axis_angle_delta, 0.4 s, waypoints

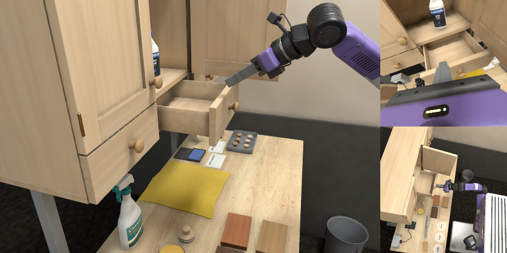R 799 -313 1481, 81 -12 -58, -15 -99 -1, 0. Camera 634 450 1722, 32 -84 -44, -94 -34 -2

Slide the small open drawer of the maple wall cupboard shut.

position: -3.5 0.8 -8.2; rotation: 0.38 0.31 0.87 0.9; gripper: 0.0
